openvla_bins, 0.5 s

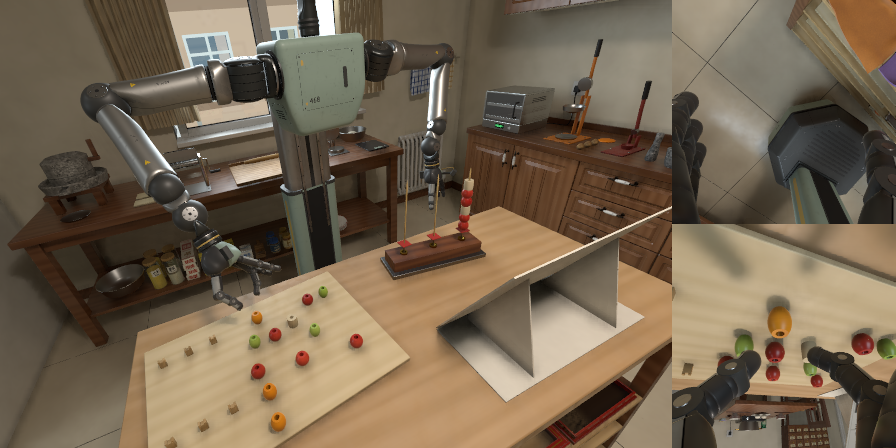R -220 177 753, 53 84 13, 57 -46 68, 37, tips 0 -28 145, 23 98 133, 0 27 147, -23 101 130. L 433 -106 1344, 20 91 38, -45 42 -78, 126, tips 0 76 145, 23 -74 147, 0 -74 147, -23 -74 147. Base. Camera 1431, -9 -86 -50

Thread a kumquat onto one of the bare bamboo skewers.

127 131 129 128 128 128 76 128 128 128 128 128 128 128 128 128 128 128 128 128 128 128 128 128 128 255 128 128 128 128 128 128 128 128 128 128 128 128 128 128 128
